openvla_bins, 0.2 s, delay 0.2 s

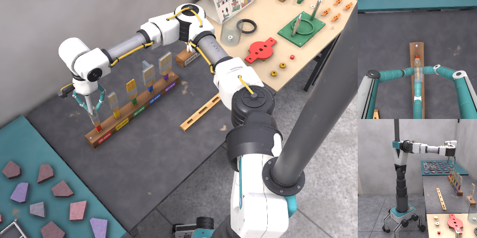R -310 -30 1204, -4 54 84, -23 -82 52, 12, tips 0 -11 198, 12 8 199, -10 7 198. Base. Camera 1188, 0 -54 -84

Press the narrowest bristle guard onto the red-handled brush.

128 129 129 128 128 129 14 128 128 128 128 128 129 128 128 128 128 128 128
